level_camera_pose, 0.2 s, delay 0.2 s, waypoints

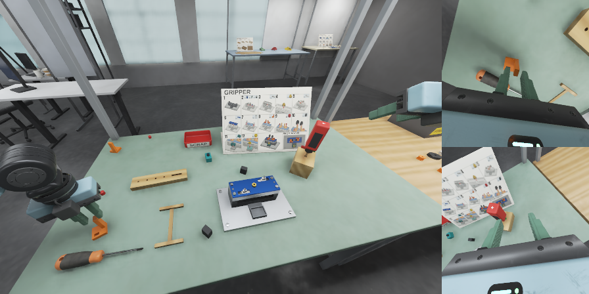R 422 178 333, 10 70 71, 99 0 -15, 54. L -364 416 190, 0 100 0, 84 0 54, 24. Base. Head 0 40. Camera 491, 0 64 76, 100 0 0
R605545333510570571599500485054 L409604297500600500584500554024 B500500500 E500500

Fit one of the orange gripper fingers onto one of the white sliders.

L409612298 B500501500 E501500
